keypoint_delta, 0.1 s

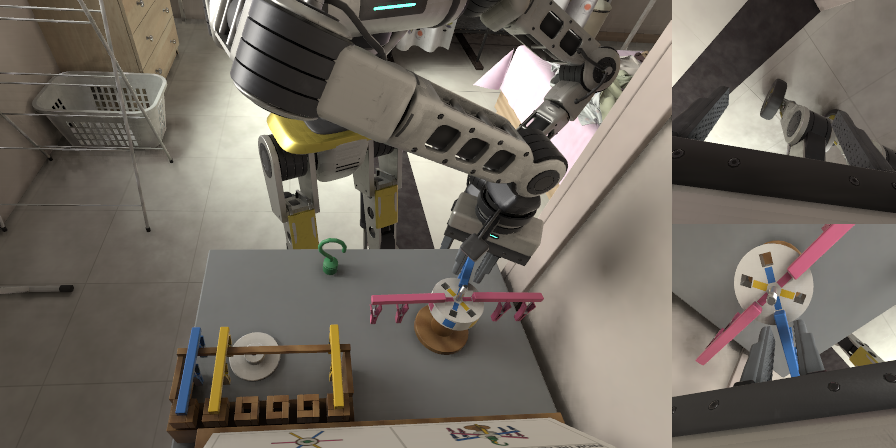R 239 479 347, 0 100 0, -90 0 44, 22. L 376 763 652, 0 100 0, -76 0 -65, 110. Base. Camera 1405, 6 74 66, 100 -7 0

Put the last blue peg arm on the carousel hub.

R495471498501500501500500500 L500500500 B500500500
